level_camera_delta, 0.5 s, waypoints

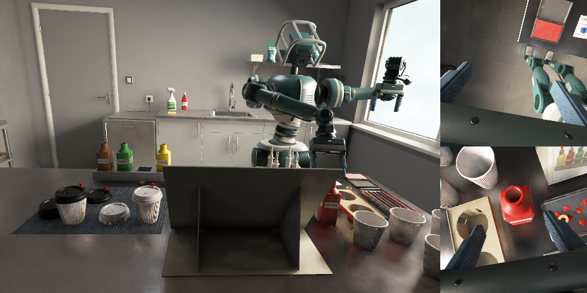R 389 307 821, -1 82 -57, -100 0 2, 82. L 800 125 1236, 0 100 0, -100 0 -7, 110. Base. Camera 467, 1 27 96, 100 -5 0

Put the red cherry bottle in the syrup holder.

R490575451499501500500 L500500500 B500500500
